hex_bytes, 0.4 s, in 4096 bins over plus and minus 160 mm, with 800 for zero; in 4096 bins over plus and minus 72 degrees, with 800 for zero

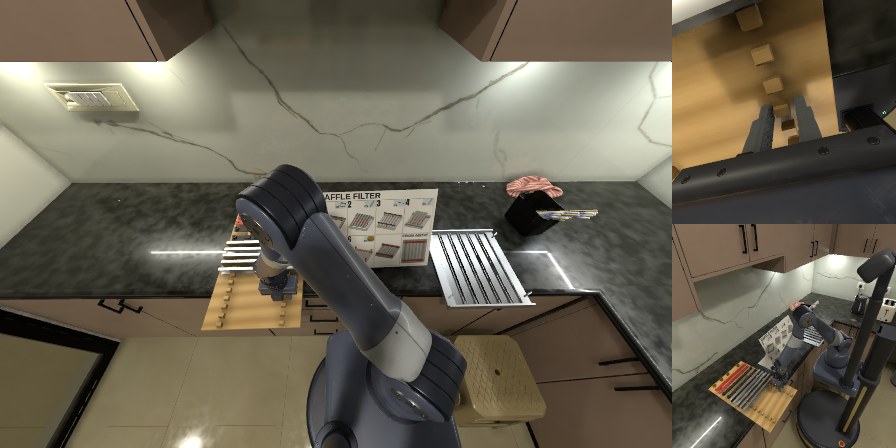R -177 764 286, 0 100 0, 100 0 3, 27. Base. Head 0 52. Camera 786, 0 78 62, 100 0 0

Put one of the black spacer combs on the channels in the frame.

7F87FC702800800800C18800800800800800
